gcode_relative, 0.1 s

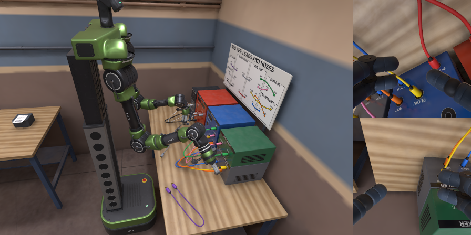R 496 -489 311, 36 7 -93, -18 98 0, 59, tips 0 -39 137, 12 38 138, -12 37 138. L 523 49 207, 16 -15 -98, 68 73 0, 30, tips 0 25 129, 12 -23 131, -12 -23 131. Base. Camera 144 -1079 1061, 20 80 -56, 98 -21 4

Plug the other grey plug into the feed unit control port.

T1 G91 G1 X0.0 Y0.0 Z0.0 A0.0 B0.0 C0.0 S59.0
T2 G91 G1 X-9.2 Y-6.9 Z-5.3 A0.1 B0.0 C-3.7 S30.4
